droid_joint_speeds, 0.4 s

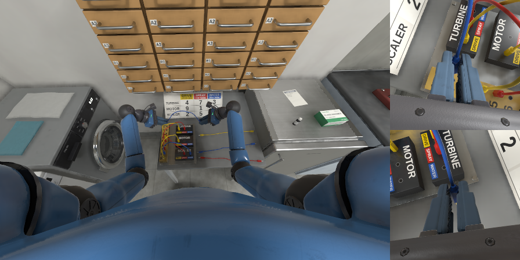R joints 0 15 92 44 -96 106, 554 -65 110, 12 69 -71, 99 -14 4, 12. L joints 13 15 96 46 -103 98, 548 164 126, 18 -67 -72, -98 -16 -10, 10. Torso joints 624. Base. Camera 97 -3 794, 50 -2 -86, -4 -100 0

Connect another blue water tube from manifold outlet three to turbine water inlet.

[-0.04, -0.11, -0.23, 0.55, 0.39, -0.15, 1.00, 0.30, -0.05, -0.43, 0.62, 0.04, -0.30, 1.00, 0.000, 0.000, 0.000, 0.000]
